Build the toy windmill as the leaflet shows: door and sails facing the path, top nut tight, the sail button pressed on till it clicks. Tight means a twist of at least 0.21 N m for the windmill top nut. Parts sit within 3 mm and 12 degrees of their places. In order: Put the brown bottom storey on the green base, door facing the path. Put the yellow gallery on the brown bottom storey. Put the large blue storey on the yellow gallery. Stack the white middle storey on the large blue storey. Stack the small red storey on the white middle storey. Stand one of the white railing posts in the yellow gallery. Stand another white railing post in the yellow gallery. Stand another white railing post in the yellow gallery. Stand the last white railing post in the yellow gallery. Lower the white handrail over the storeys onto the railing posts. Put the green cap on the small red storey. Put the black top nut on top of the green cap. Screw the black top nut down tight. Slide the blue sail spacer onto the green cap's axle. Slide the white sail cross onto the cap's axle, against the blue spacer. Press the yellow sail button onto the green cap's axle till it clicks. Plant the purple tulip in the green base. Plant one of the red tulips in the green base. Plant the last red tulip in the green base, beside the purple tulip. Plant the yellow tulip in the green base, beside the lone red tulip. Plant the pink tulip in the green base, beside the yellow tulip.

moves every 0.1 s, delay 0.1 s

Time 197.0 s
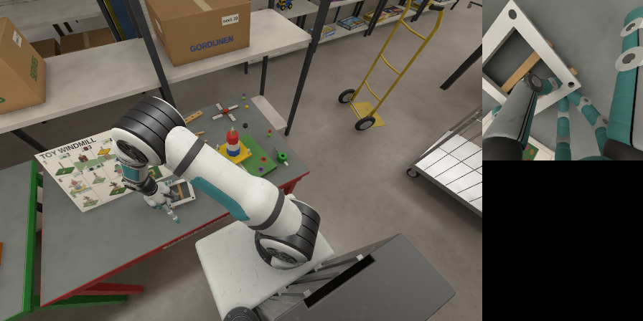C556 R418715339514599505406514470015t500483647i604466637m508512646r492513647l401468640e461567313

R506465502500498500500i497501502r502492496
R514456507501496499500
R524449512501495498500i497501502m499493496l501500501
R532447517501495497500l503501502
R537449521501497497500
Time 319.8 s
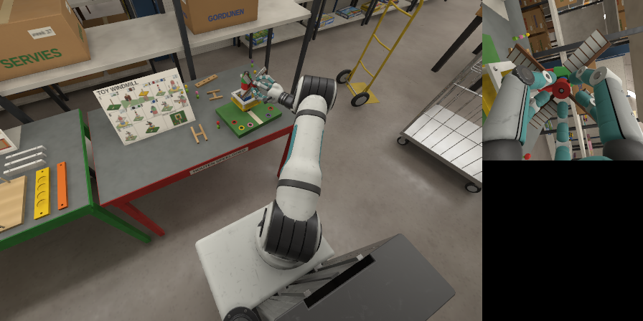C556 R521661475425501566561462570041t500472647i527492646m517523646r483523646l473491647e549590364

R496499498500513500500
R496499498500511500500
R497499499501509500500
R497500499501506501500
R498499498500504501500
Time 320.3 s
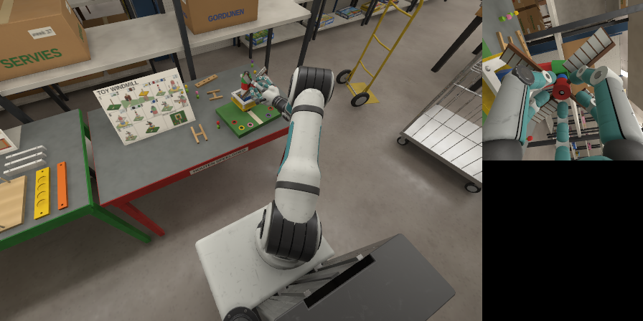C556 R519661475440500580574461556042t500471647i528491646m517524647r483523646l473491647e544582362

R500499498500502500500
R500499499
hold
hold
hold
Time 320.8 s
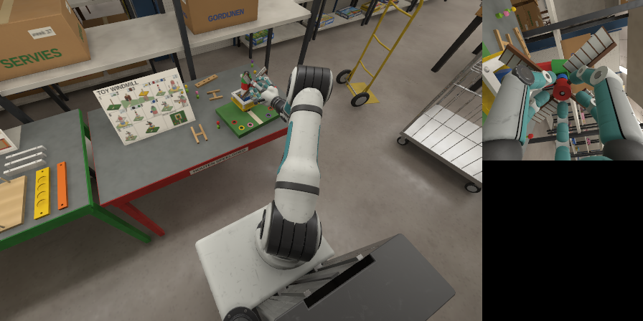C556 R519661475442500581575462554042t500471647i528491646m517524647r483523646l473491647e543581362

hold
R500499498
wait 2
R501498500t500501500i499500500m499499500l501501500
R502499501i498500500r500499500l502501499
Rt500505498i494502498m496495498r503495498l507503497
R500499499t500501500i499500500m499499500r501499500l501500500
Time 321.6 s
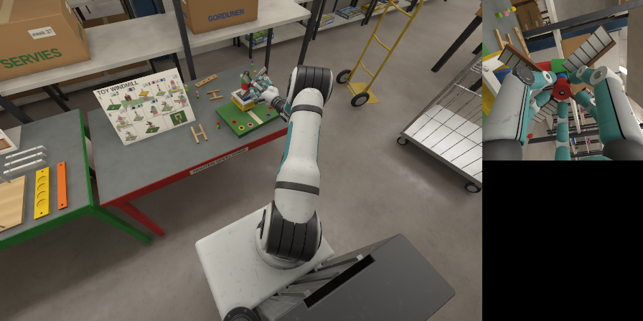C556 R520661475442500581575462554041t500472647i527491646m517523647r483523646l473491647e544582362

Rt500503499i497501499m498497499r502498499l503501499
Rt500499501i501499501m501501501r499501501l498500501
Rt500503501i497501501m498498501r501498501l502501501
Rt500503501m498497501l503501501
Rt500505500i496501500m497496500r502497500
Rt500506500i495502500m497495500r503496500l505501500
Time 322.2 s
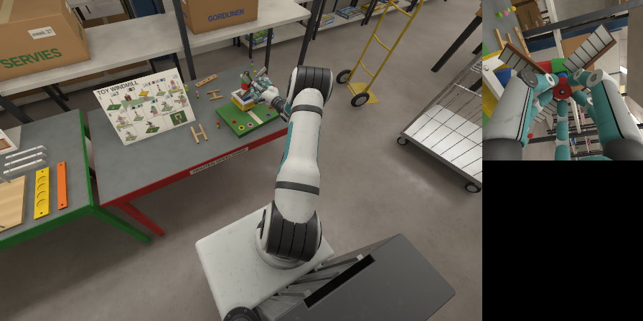C556 R520662475442500581575462554031t500477647i522493647m514519647r485520646l478493647e544582362

Rt500505500i495502500m497495500l505501500
R500498499498500502500t500501500i495502500m497495500r503496500l505502500
R500498500496500505500i499500499m499499499r502498500l501500499
R499499500495500508500t500505498i495502497m496495497r503496498l505502497
R499499501493500510500t500509495i490504494m494492494r505493495l510503494
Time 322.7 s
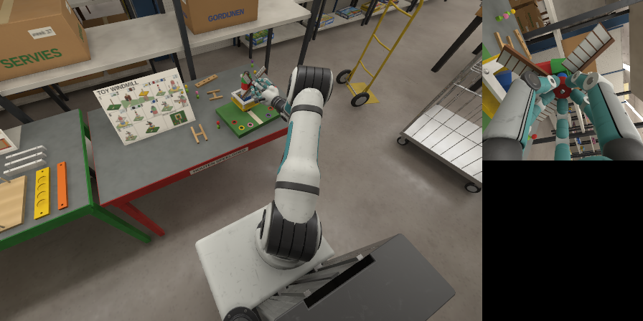C556 R520661476442500581577468555024t500480647i519493647m512516648r488517647l481493647e544582362

R499498501492500511500t500508497i491503496r505494496l509503496
R499498500492501511500t500507497m495493496
R499498500493501511500i492503496
R498498501493500511500t500506498i494503497m496494497r503496498l507502497
R498499501492500511500
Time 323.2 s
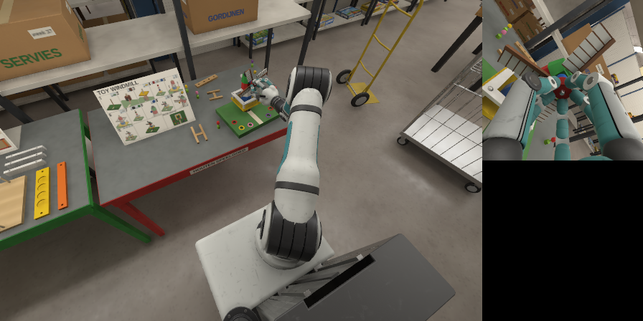C556 R519661476442500582581493558022t500481647i518494647m511515647r488516646l482494647e543582362

R499499501492500511500t500506497r504496497
R499498500493500510500
R499499500494500509500
R499499500496500507500
R499499499497500504500
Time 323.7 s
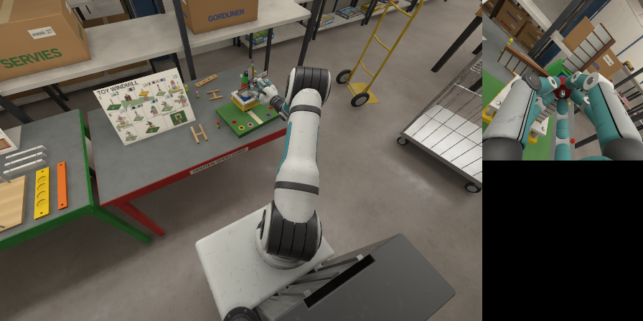C556 R518661477442500581580516557023t500481647i518494647m511515647r488516646l482494647e543582363

hold
R500499499
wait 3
Rt500503499i497501499m498497499r502497499l504500499
Rt500501500i499500500m500499500r500499500l501500500
Rt500499500i501500500m500501500r500501500l499500500
Rm500501500r500501500
R499499499t500499499i501500499m501501499r499501499l499500499
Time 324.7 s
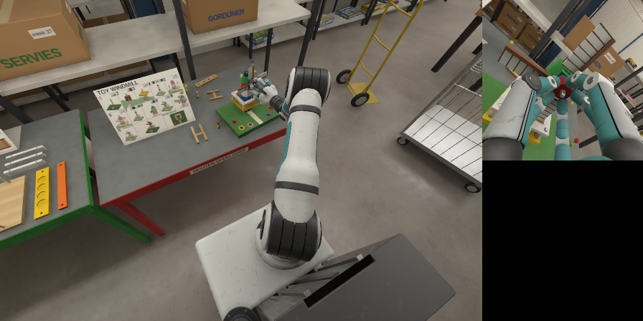C556 R518662477442500581580519557025t500480648i520493647m512517648r487517647l480494647e543582363

Rt500499499i501500499r499501499l499499499
Rt500495500i505498500m503504500r497504500l495498500
R500499499t500492500i508498500m505506500r495507500l493497500
Rt500493500m504506500l493498500
Ri504499500r498503501
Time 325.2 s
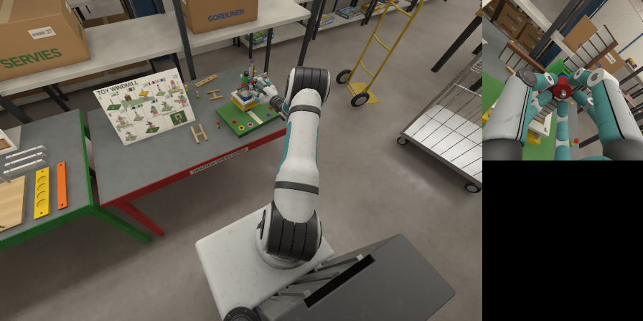C556 R518662477442500581580519557037t500474647i525492646m515521647r483522646l475492647e542583363

hold
Rr501499500
Rr501499500
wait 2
R505499492
R510499484500499500500t500502500i498500500m499498500r501498500l502500500
R516499478500498498500m499498499r501498499
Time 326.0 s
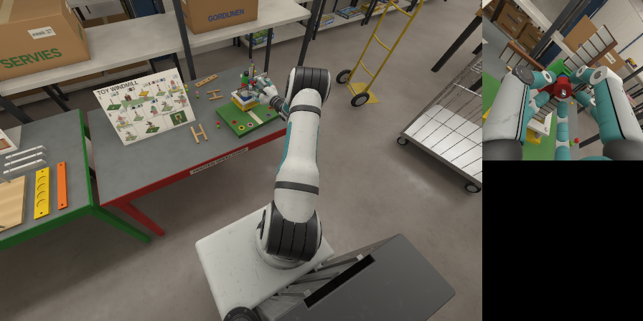C556 R519662476442500581580519557042t500471647i528491647m517524647r483523647l472491647e543582362

R520501477499496493500t500505498i494502498m496494497r504495497l506502498
R520505483498493485500t500501500i499500500m499499500r501499500l501501500
R520510490498490479500t500501500i499500500m500499500l501500500
R521513496499488476500t500503499i496501498m498497499r502497499l504501498
R521515498499487475500t500500501i501500500m500500501r501500500l500500501
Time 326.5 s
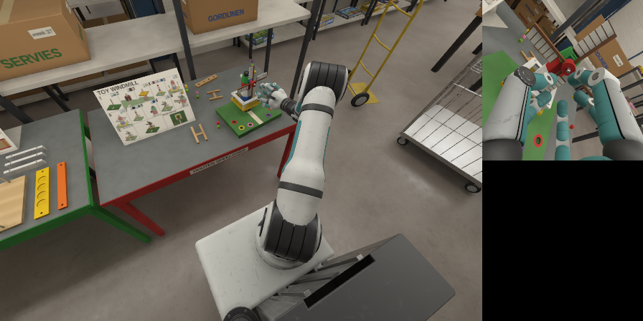C556 R529665467436514575576504565035t500474646i524492646m515521646r485521646l475492646e550577358

R520517499500486475500t500503499i496502499m498497499r503497498l504501499
R518517500501486476500t500498500i502500501m501502501r499501501l498500501
R517517500502485477500t500499500i501500501
R516517499503484477500t500498501
R516517499503484477500r499501501
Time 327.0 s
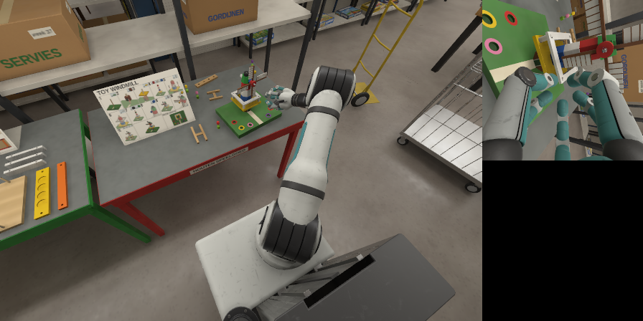C556 R539676467431544558551473582033t500475646i523493646m514520646r486519646l477493646e555581358

R516517500502484478500
R515516500502483479500
R514516499502483480500
R512514499501484483500
R510511498500486486500
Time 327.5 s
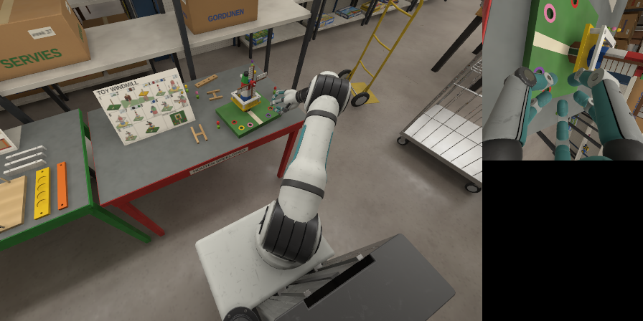C556 R548686466439569539508456590035t500474647i524493646m515521646r485520647l476492646e556588361

R507508498500490490500
R504504498500494493500
R502501498
hold
hold
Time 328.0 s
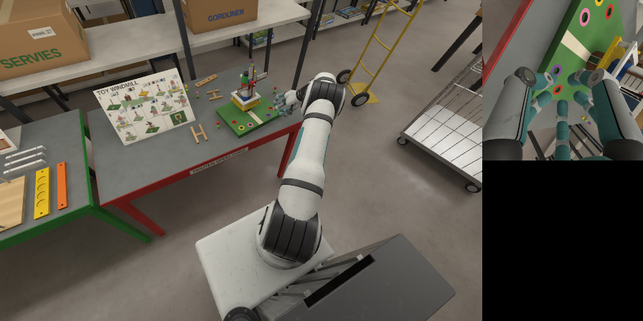C556 R552691466445578530486457589035t500474647i524493646m515521646r485520647l476492646e556593363

hold
B501500500
B504498500
B509496500
B515494500
B520493500
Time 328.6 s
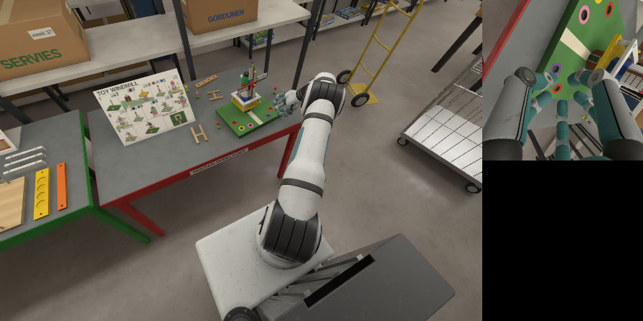C556 R552691466445578530487457589035t500474647i524493646m515521646r485520647l476492646e556593363

B524491500
B528489500
B533488501
B537487501
B540485500
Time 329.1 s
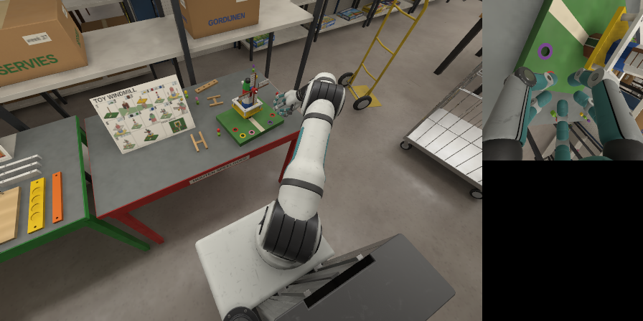C556 R552691466445578530487457589035t500474647i524493646m515521646r485520647l476492646e556593363

B543483500
B546482500
B548482500
B551481501
B553480501
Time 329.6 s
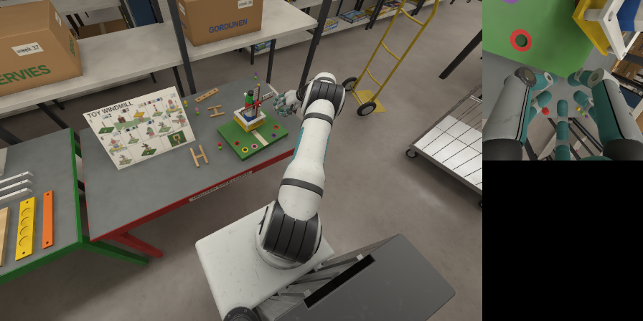C556 R552691466445578530486457589035t500474647i524493646m515521646r485520647l476492646e556593363

B554480500
B554480500
B554479501
B554479501
B554480500
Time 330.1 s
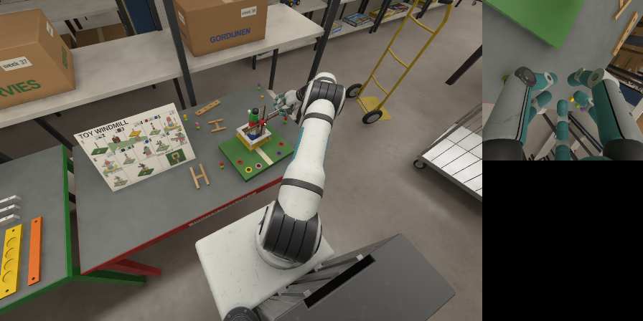C556 R552691466445578530486457589035t500474647i524493646m515521646r485520647l476492646e556593363

B553481500
B551481501
B549481501
B547482500
B544483500
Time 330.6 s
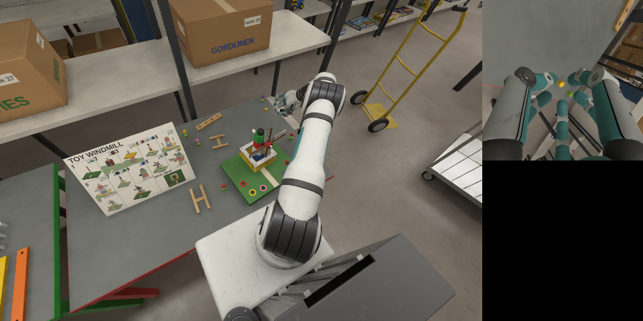C556 R552691466445578530486457589035t500474647i524493646m515521646r485520647l476492646e556593362

B540485500
B537486500
B533488500
B529489501
B525490501
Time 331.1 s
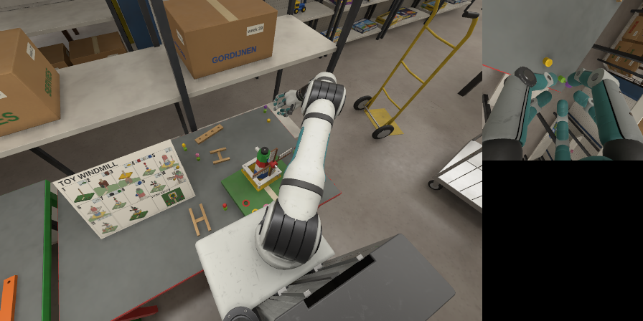C556 R552691465445578530486457589035t500474647i524493646m515521646r485520647l476492646e556593362

B520492500
B515494500
B510496500
B506498500
hold
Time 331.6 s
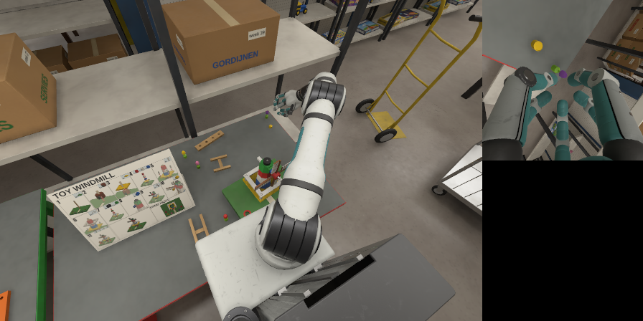C556 R552691465445578530486457589035t500474647i524493646m515521646r485520647l476492646e556593362

hold
hold
hold
hold
R497501498498500496500
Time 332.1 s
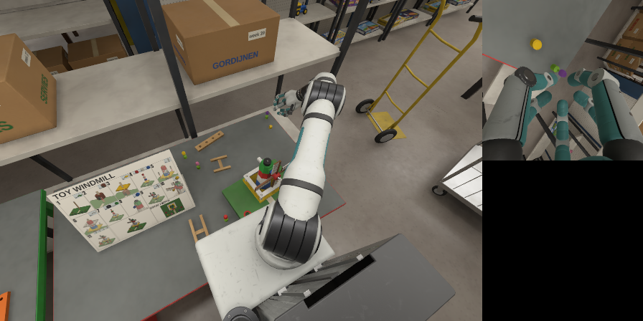C556 R552691466445578530487457589035t500474647i524493646m515521646r485520647l476492646e556593363

R495503495495499492500
R491505493492498487500
R489508492490498483500
R486509491490498481500
R486509490490497479500
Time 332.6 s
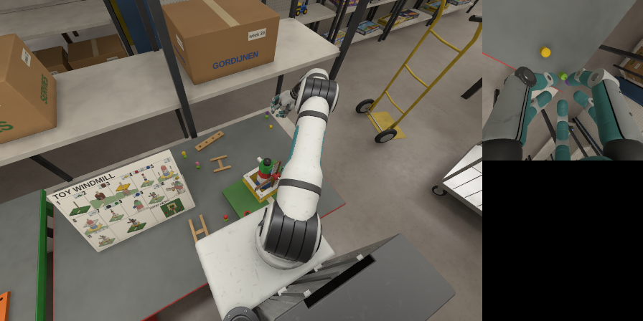C556 R549694463460590519478470593035t500474647i524493646m515521646r485520647l476492646e550591364

R487505490490497479500
R489501492491497479500
R493500494494498483500
R495501495496499488500
R498506497497499493500
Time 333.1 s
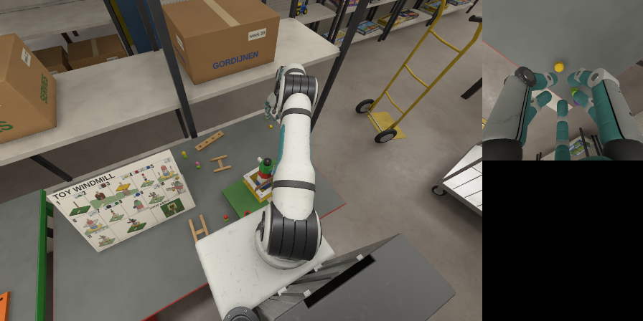C556 R545698459494600503467496594035t500474647i524493646m515521646r485520647l476492646e538590366

R499511499
R500508499
hold
R500498499
hold
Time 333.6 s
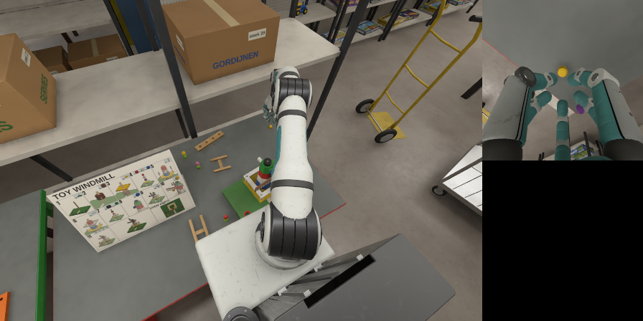C556 R544701458500600500466500594035t500474647i524493646m515521646r485520647l476492646e535593367

R499501499
R499507499
R499515498
R500523498
R500527498501501500500
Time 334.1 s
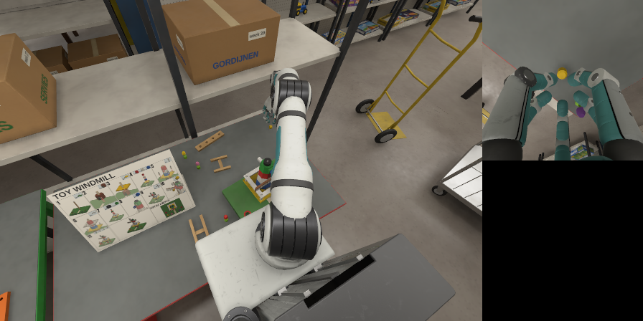C556 R544705458500600500466500594035t500474647i524493646m515521646r485520647l476492646e535595368

R499522498
R499515498
R500511498
R500508498
R500504499
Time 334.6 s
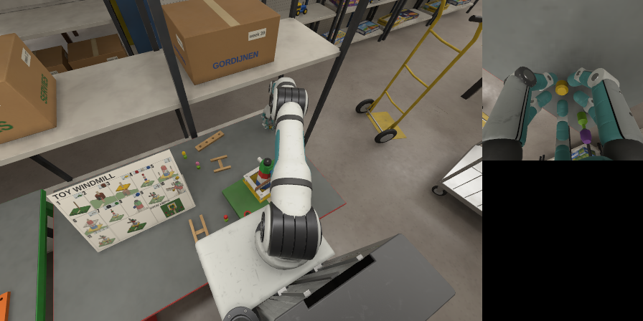C556 R544716458500600500467500594035t500474647i524493646m515521646r485520647l476492646e536602369

hold
hold
Rt500502500i499500500m499499500r502498500l501500500
Rt500505500i496501500m497496500r503496500l504501500
Rt500505500r504496500
Rt500505500i496501500m497496500r504495499l504501500
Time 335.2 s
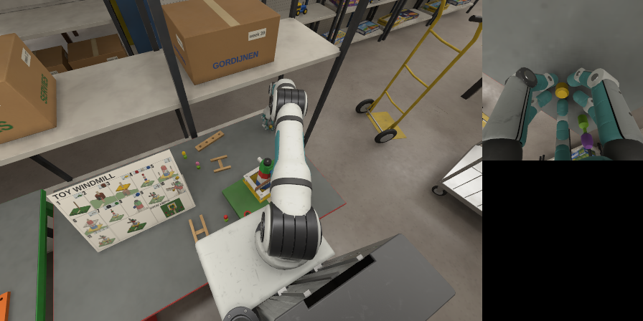C556 R544717458500600501467500594031t500477647i523493646m514520647r486519647l477493646e536603369

Rt500505500i496501500m497496500r503495499l504501500
Rt500505500i496501500m497496500r503495500l504501500
Rt500505500i496501500m497496500l504501500
Rt500501500i495502500m497496500r500501500l504501500
Rt500500499i499500500m500499499r500501499l504501500
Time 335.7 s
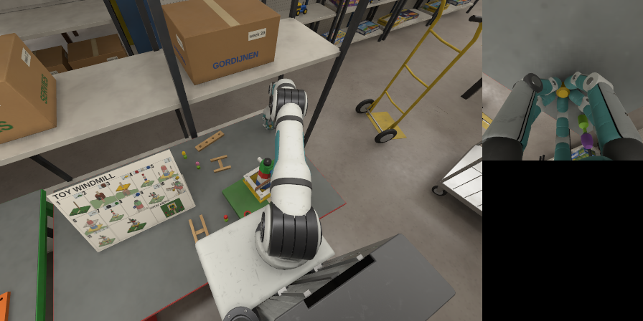C556 R544717458500600501467500594018t500484647i517494647m510514647r490513647l482494646e536603369

Rm500500499l504502500
Rt500504498i495502497m497495497r503496498l503501498
Rt500509496i487504493m492488493r507490494l510503494
Rt500512495i483506491m489485491r509486492l514504491
R500497499t500511494m490486491r509488492
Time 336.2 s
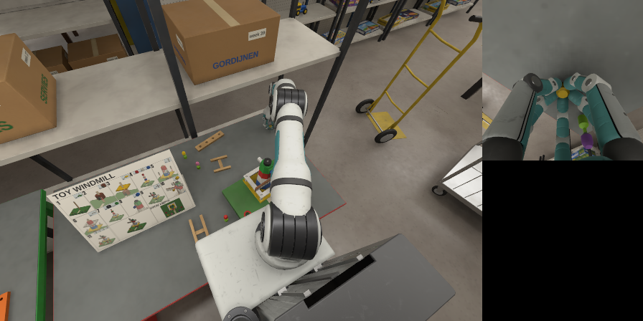C556 R544717458500600500467500594016t500484646i515495646m509513647r491513646l485495646e536603369

R500492498t500511494i485505492m491486491
R500486498l513505492
R501476500500501501500
R502468501501503503500
R506469502503509510500
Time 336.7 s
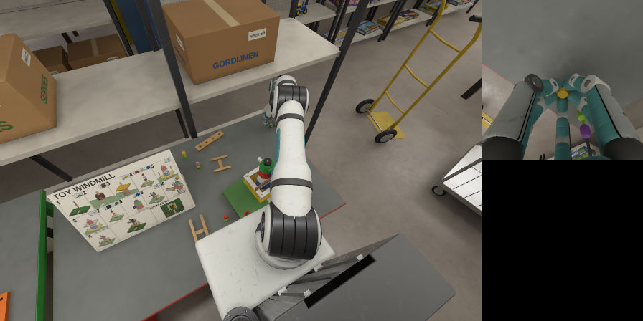C556 R544712458500600501467499595014t500485646i515495647m508513647r491512646l486495646e536599369

R510472503505516517500
R514476503506519521500t500512493i484505490m491485490r510488491l514505491
R516477504506520522500t500513493i482506489m490483489r511486490l516506490
R518479503505520522500t500514492i481507488m489481487r512484488l518506489
R519480502504519522500t500515491i480507487m488480486r513483487l518506488
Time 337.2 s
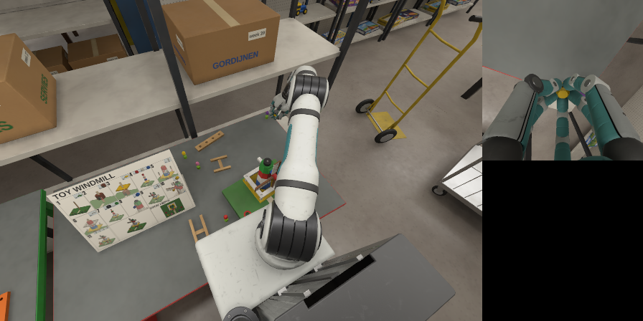C556 R549697460472595513497485599014t500485646i514495647m508513647r491512646l486496646e546589364

R519479502505518523500
R519479502505517524500
R519479501505516525500
R518481501505515525500
R516482501506512523500
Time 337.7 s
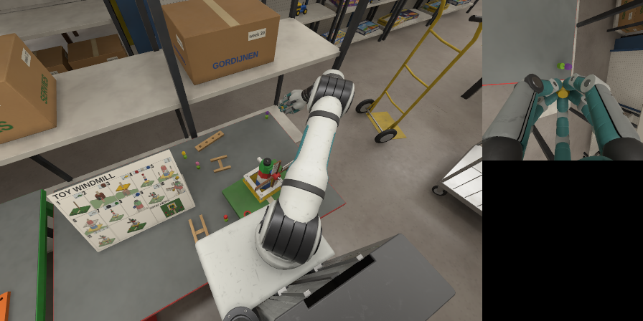C556 R558686463443574535537485592014t500485646i514495647m508513647r491512646l486496646e560588359

R513484500506509519500
R509489500505506514500
R505492500503504509500t500513493i482507489m490483488r511486490l514505492
R503495499502502505500t500511494i485506491m492485491r509489492l511504494
hold
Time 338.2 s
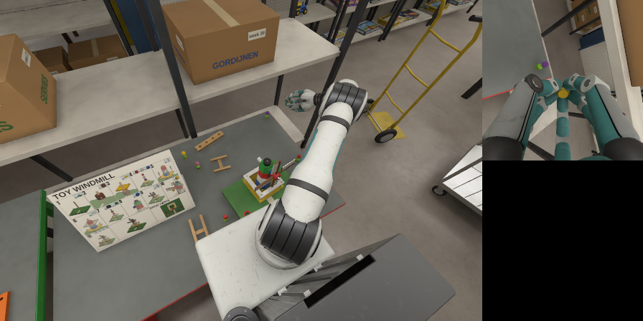C556 R564678464430550551555492583014t500485646i514495647m508513647r491512646l486496646e567591357

hold
R499499499m491485490l512503494
hold
hold
B498501500
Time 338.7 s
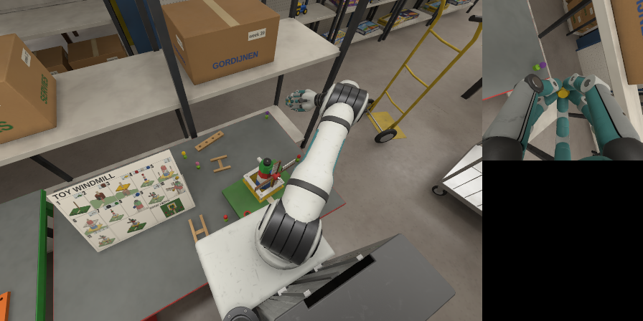C556 R564678464429549551555493583014t500485646i515495647m508513647r491512646l486495646e568591357

B494503500
B487506500
B479510500
B472513500
B466516500
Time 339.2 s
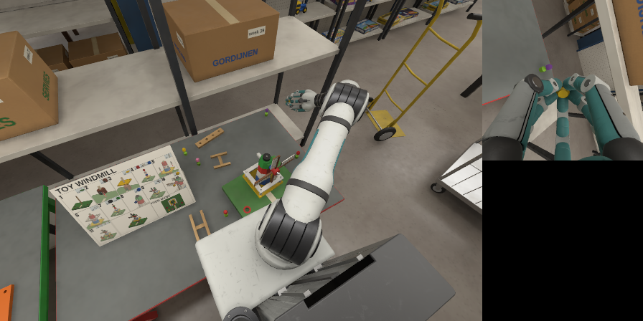C556 R564678463429549551555493583014t500485646i515495647m508513647r491512646l486495646e568591358

B461519500
B455521500
B450523499
B446526499
B443528500
